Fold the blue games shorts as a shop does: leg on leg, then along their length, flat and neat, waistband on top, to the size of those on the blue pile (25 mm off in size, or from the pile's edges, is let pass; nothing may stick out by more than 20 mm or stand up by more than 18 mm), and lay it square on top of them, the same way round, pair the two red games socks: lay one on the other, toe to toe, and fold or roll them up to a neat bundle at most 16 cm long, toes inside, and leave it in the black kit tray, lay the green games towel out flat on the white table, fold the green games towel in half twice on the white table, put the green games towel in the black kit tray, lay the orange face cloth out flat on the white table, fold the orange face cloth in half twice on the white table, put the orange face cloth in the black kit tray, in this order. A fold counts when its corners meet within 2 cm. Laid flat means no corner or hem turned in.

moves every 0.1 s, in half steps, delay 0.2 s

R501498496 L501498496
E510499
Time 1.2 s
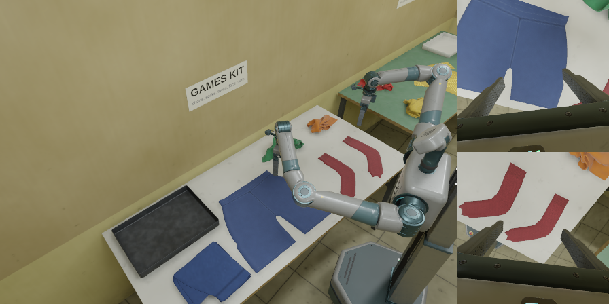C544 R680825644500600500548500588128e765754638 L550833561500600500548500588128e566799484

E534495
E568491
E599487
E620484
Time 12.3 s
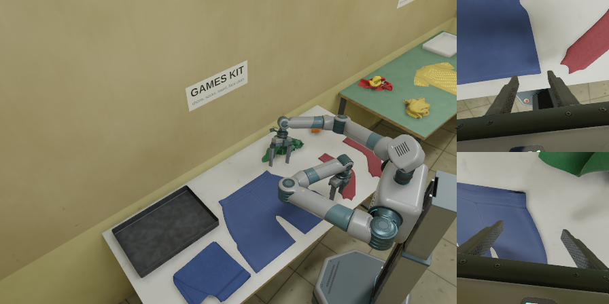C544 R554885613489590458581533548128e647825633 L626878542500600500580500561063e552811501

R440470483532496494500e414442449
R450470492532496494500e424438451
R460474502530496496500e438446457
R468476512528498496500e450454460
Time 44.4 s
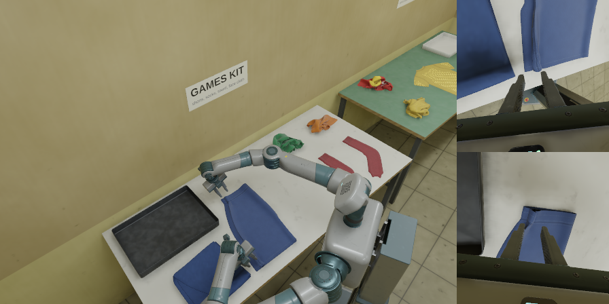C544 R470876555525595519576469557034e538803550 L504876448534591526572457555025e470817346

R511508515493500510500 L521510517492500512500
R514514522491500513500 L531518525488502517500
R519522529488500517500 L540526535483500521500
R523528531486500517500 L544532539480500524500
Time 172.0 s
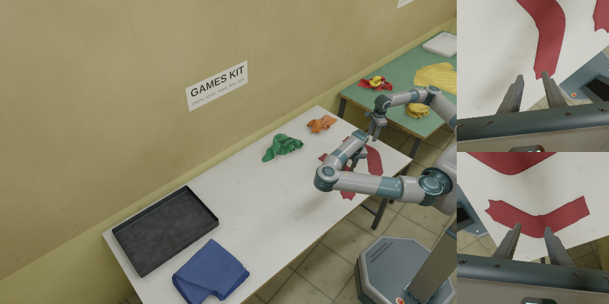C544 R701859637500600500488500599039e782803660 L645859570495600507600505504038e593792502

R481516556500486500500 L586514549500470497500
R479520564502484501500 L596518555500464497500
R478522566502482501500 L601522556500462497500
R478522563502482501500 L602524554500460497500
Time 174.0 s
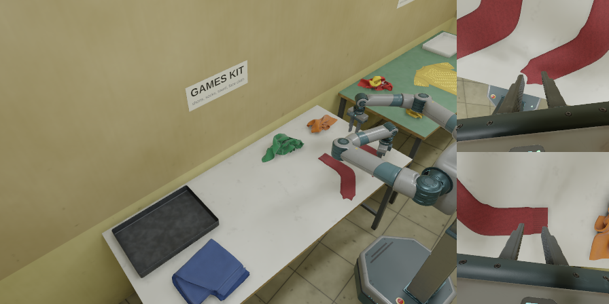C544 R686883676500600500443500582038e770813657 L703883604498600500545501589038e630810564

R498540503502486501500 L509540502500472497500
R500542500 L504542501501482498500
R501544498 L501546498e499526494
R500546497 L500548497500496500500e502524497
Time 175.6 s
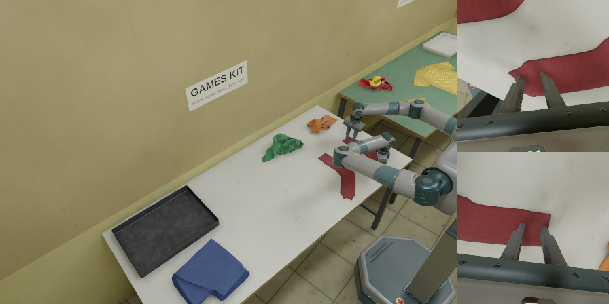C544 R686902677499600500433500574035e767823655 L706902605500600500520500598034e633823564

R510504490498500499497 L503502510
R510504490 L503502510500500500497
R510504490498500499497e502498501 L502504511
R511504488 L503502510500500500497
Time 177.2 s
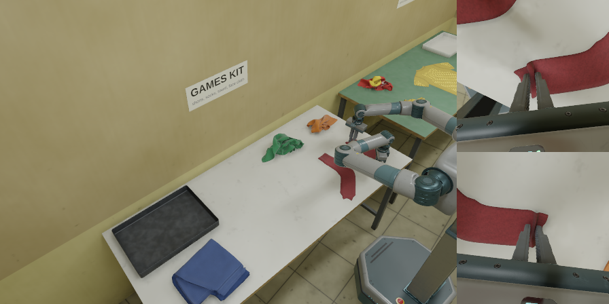C544 R688902675499600500433499574013e771823656 L707902609500600500520500598009e635823565

R501504496498500499497
L500502497500500500497
hold
hold
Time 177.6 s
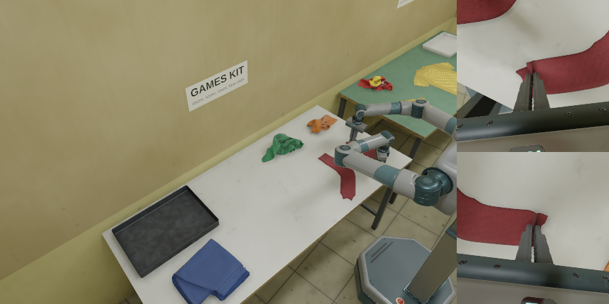C544 R688902675500600500433500574005e771823656 L707902609500600500520500598003e635823565

R502504497501500498497
hold
L500502497500500500506
hold
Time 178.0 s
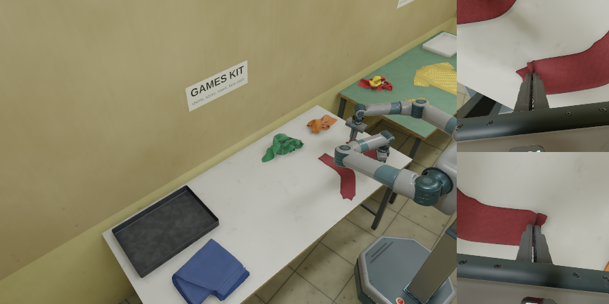C544 R688902675500600500433500574004e771823656 L707902609500600500520500598003e635823565

R501502496
R501502496500500500506 L500500497
R501498496 L500498497
R500494497500500500506 L500492497
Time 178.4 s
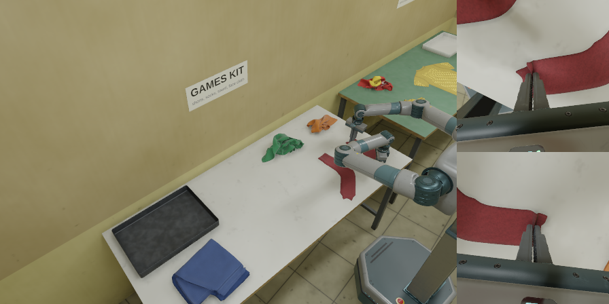C544 R688902675500600500433500574005e771822656 L707902609500600500520500598003e635823565

R500484497 L498482496
R498474496 L496472495
R496462492 L498462493
R494454491 L496456492
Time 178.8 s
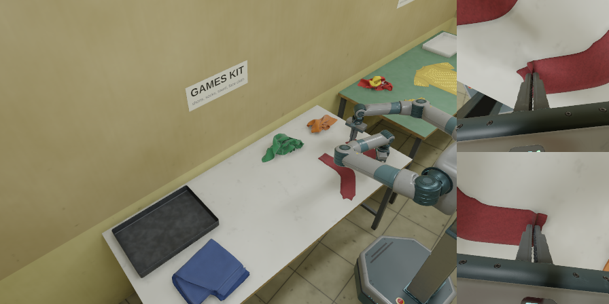C544 R688900675500600500433500574005e771822656 L707900609500600500520500598003e635822565

R493450492 L493452492
R493448492 L492450491
R492450491 L492450491
R490452490 L490452490
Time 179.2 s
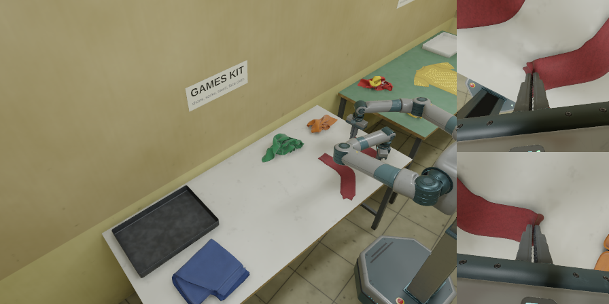C544 R687894674500600500433500574005e771819657 L706894608500600500520500598003e633819565

R488458489 L488458489
R488464486 L487464488499502502500
R485468484500502500500 L485470484e484476491
R484470478 L482472477500504500500e481478486
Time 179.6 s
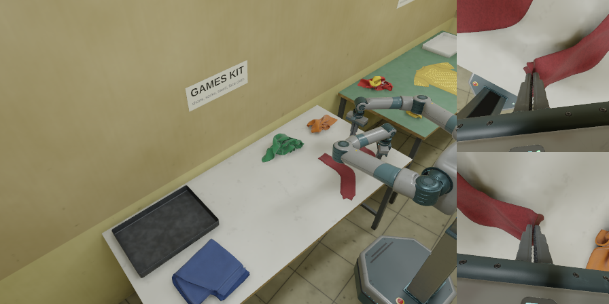C544 R686886673500600500433500574005e770815657 L704886607500600500520500598003e631814564

R480472473500504500500 L477474470e471480478
R476474465500504500500e476486495 L471474466500504500500
R471476458 L467474458
R469474454500504500500 L463474452
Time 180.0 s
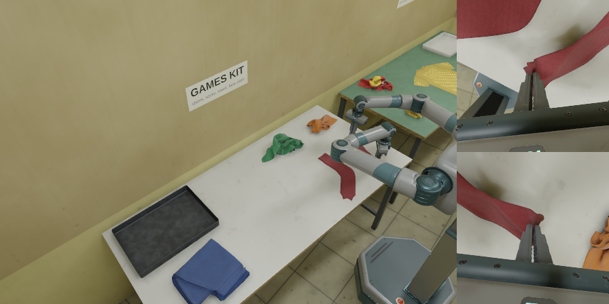C544 R683881669500600500434500575005e768813657 L701882603500600500522500598003e628810562

R466476449 L460478447498502499500
R464478445 L455478444498504499500
R460478440500502500500 L451478438
R459480434500504500500 L450480433499504502500
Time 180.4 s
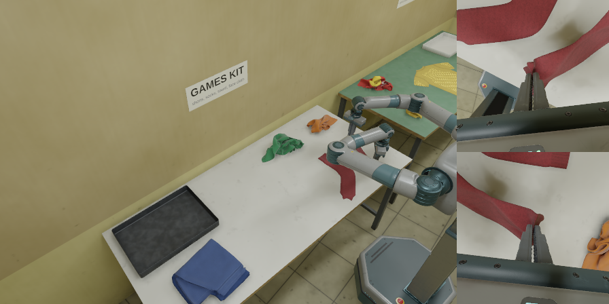C544 R677878662500600500436500576005e763811656 L695878596500600500524500597003e621807556

R456480432 L448482429
R454482431500504500500 L447484428
R458484433 L447486430498502499500
R463488440 L451490438
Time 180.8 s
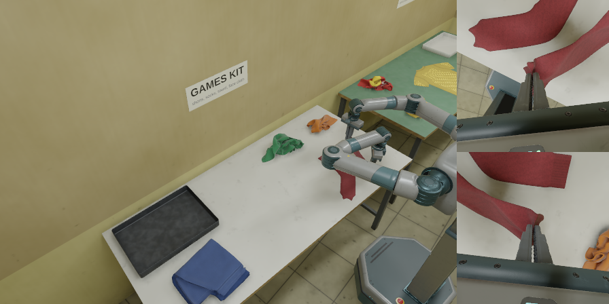C544 R669874650500600500437500578005e754810652 L685874583500600500526500597003e611805543

R470492453500502500500e465492484 L463492452500502500500
R480494467e472496487 L475494466499502502500
R490496483e482500491 L489496482
Re491500496
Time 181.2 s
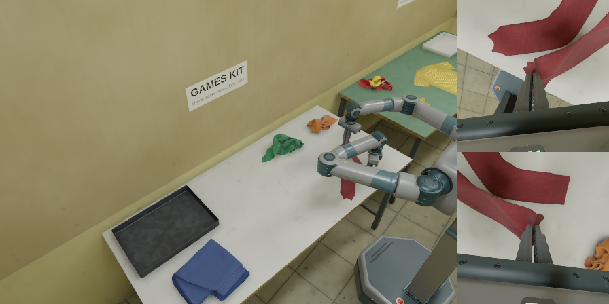C544 R663873642500600501438500578005e749809650 L678873575500600500526500596003e605804534

hold
hold
hold
hold
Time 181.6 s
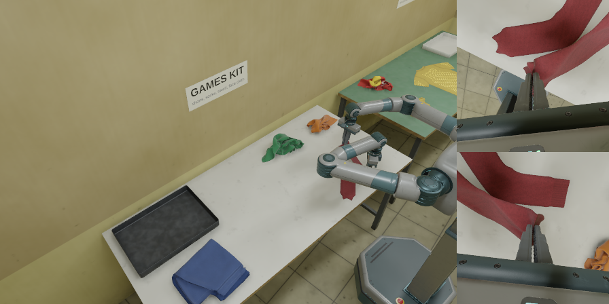C544 R662873641500600500438500579005e747808649 L677873574500600500527501596003e604804532

R497500498 L497500498
R492504497 L491504496
R482510494 L480510493
R472514491 L472514491
R463520490 L463520490
R458524489 L458524489
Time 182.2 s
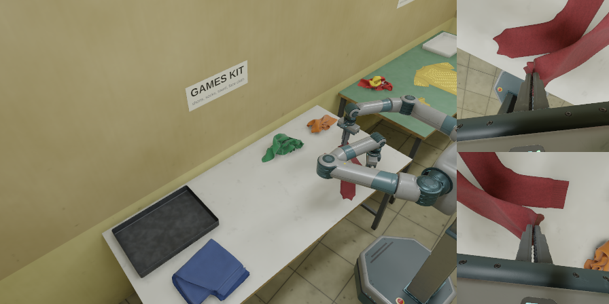C544 R660874640500600500438500579005e744809648 L674874573500600500527501596003e602805529

R456528489 L456528489
R457530488 L458530489
R460530490 L460532490
R464532491 L463534490
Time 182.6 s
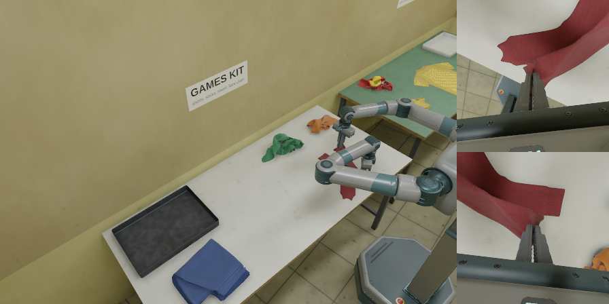C544 R653878639501600500438500579005e737812643 L667878572500600500527500596003e599808521

R466534492 L464536491502500501500
R466536492 L466536492e489514462
R467536490 L469540492
R472538491 L470540493
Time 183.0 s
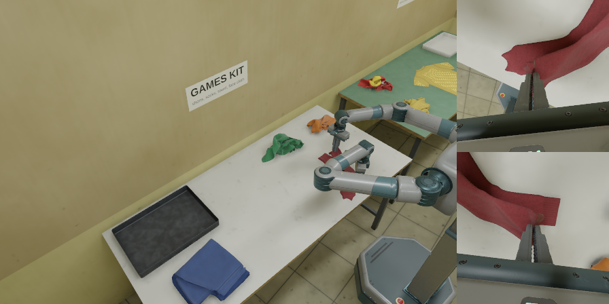C544 R647884637501600500438500579005e732814640 L661883570500600500527500596003e597810516

R478540493 L475542494
R481538496 L482540494
R490538497 L488540496
R492538497 L492538497
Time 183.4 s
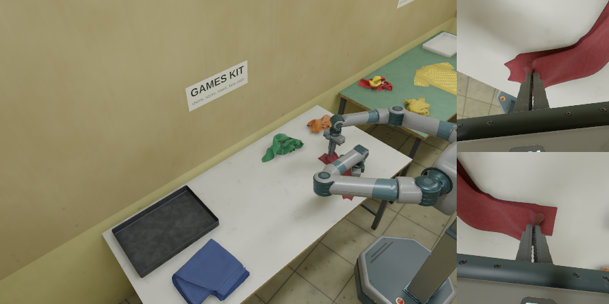C544 R641890636500600500438500578005e727817635 L656891569500600500527500596003e596813510

R497534498 L497536498
R498528499 L498530499
R501522498 L500522500
R503514500 L501516498
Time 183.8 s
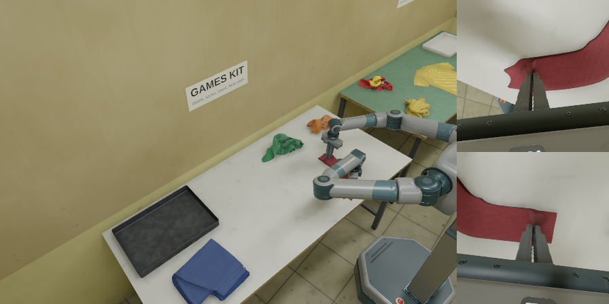C544 R639898636500600500438500578005e724822631 L654898569500600500527500596003e596818508

R503506500 L503508500
hold
hold
hold
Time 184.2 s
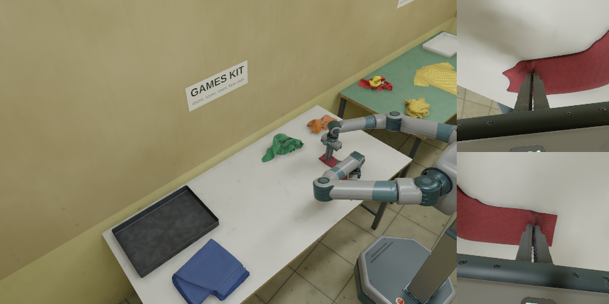C544 R639900636500600500438500579005e724823631 L653901569500600500527500596003e596819508

hold
hold
L502498501
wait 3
R499498504500500500533 L502498494500500500534
R496500509 L500498487
R493500512 L498498483
R493498512 L498498483
